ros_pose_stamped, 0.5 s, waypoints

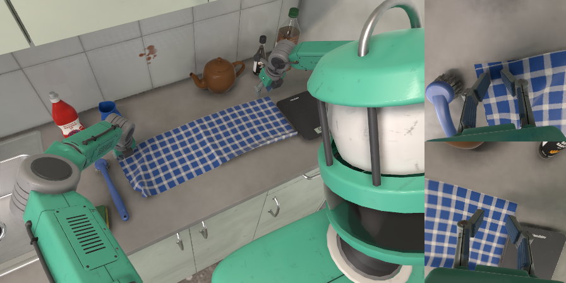R 713 -290 90, 31 1 -95, 5 -100 1, 40. L 688 271 16, 30 6 -95, 18 -98 0, 22. Base. Camera 12 226 884, 55 -24 -80, -40 -92 0
right_pose: {position: {x: 0.7130, y: -0.2895, z: 0.0900}, orientation: {x: -0.988, y: -0.025, z: -0.156, w: 0.001}}
right_gripper: {position: 0.0403}
left_pose: {position: {x: 0.6876, y: 0.2708, z: 0.0159}, orientation: {x: -0.983, y: -0.092, z: -0.155, w: 0.016}}
left_gripper: {position: 0.0220}
base: {forward: 0.0000, left: 0.0000, turn_left: 0.000}

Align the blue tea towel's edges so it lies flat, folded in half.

right_pose: {position: {x: 0.7130, y: -0.2895, z: 0.0900}, orientation: {x: -0.988, y: -0.025, z: -0.155, w: 0.001}}
left_pose: {position: {x: 0.6984, y: 0.2857, z: 0.0139}, orientation: {x: -0.987, y: -0.049, z: -0.154, w: 0.008}}
left_gripper: {position: 0.0221}
base: {forward: 0.0000, left: -0.0005, turn_left: 0.000}
